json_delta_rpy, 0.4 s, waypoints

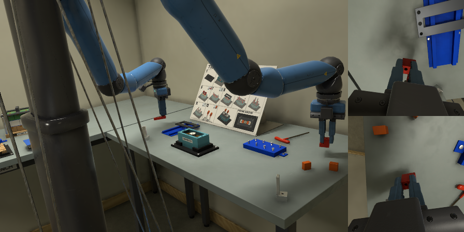R 557 -413 862, 0 0 -100, -20 98 0, 15. L 529 315 878, 0 0 -100, -54 -84 0, 15. Base. Camera -410 -699 1238, 68 68 -27, 68 -72 -10

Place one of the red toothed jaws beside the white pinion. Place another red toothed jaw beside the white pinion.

{"right": {"position": {"x": -13.3, "y": 17.1, "z": 26.4}, "rotation": {"roll": 0.0, "pitch": 0.0, "yaw": 3.6}, "grip": 0.10}, "left": {"position": {"x": -15.1, "y": -31.9, "z": 13.8}, "rotation": {"roll": 0.1, "pitch": 0.0, "yaw": 15.0}, "grip": 0.10}}
